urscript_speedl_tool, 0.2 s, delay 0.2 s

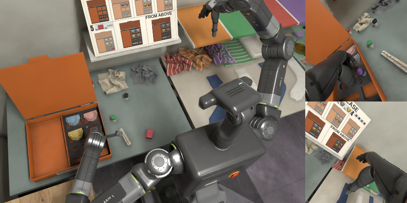R 272 595 740, 0 100 0, -34 0 94, 96, tips 15 -12 123, 21 106 124, 4 106 125, -13 107 122, -28 104 102. L -193 1031 401, 0 100 0, 34 0 -94, 32, tips 15 -14 124, 15 -79 126, 7 -43 74, -10 -40 66, -21 -39 60. Base. Camera 1901, 6 86 51, 100 -7 0

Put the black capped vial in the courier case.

speedl(in_tool([0.001, -0.003, -0.001, 0.00, 0.00, 0.00]), a=5) # right
rq_move(0) # right
set_thumb([0.000, 0.000, 0.000]) # right
set_index([0.000, 0.000, 0.000]) # right
set_middle([0.000, 0.000, 0.000]) # right
set_ring([0.000, 0.000, 0.000]) # right
set_little([0.000, 0.000, 0.000]) # right
speedl(in_tool([0.094, -0.095, -0.078, 0.01, 0.00, 0.04]), a=5) # left
rq_move(170) # left
set_thumb([0.000, 0.000, 0.000]) # left
set_index([0.000, 0.000, 0.000]) # left
set_middle([0.000, 0.000, 0.000]) # left
set_ring([0.000, 0.000, 0.000]) # left
set_little([0.000, 0.000, 0.000]) # left
set_base([0.000, 0.000, 0.00])
